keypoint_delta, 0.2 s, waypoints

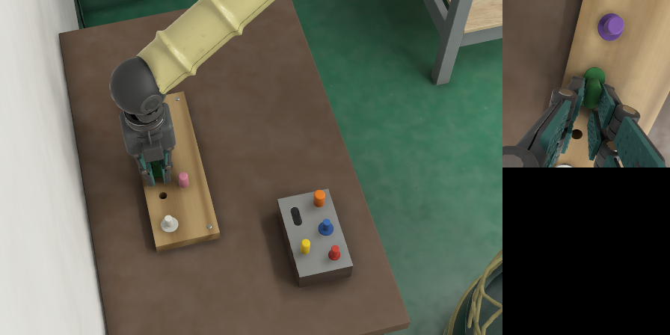R -186 1234 778, 0 100 0, 97 0 23, 16. Camera 2097, -1 85 53, 100 2 0

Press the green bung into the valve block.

R500500500500499500500499500
